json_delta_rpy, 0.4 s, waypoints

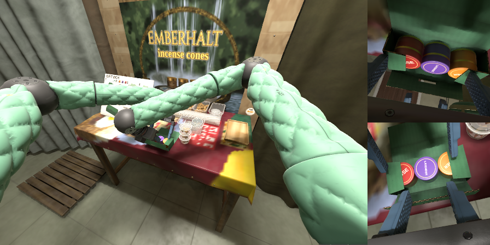R 649 14 83, 44 -34 -83, -60 -80 0, 50. L 712 -20 55, -47 37 -80, -60 -80 -1, 110. Camera 148 -21 511, 80 -19 -57, -23 -97 0

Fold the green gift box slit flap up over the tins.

{"right": {"position": {"x": -36.2, "y": 26.0, "z": -34.2}, "rotation": {"roll": 7.8, "pitch": 10.0, "yaw": 0.7}}, "left": {"position": {"x": -1.5, "y": 0.5, "z": -4.9}, "rotation": {"roll": -0.2, "pitch": 0.2, "yaw": 0.0}}}
